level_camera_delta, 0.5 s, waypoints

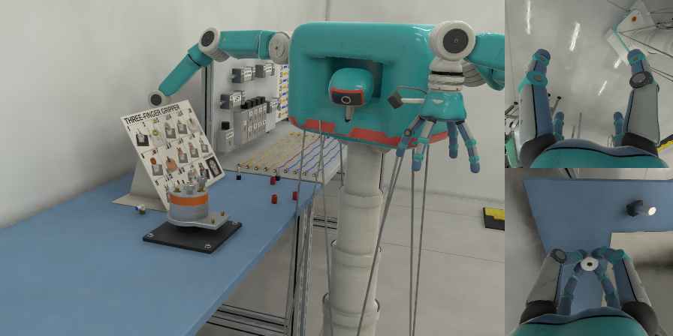R -312 485 1892, 6 100 -3, 41 -5 -91, 17, tips 0 -14 122, 15 0 123, 0 16 122, -15 0 123. L 348 231 950, 0 100 0, -71 0 71, 126, tips 0 73 123, 73 0 123, 0 -73 123, -73 0 123. Base. Camera 536, 1 26 96, 100 -3 0

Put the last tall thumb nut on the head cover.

R497308499502499505485t500523484i467500475m500468476r533500475 L500500500 B500500500
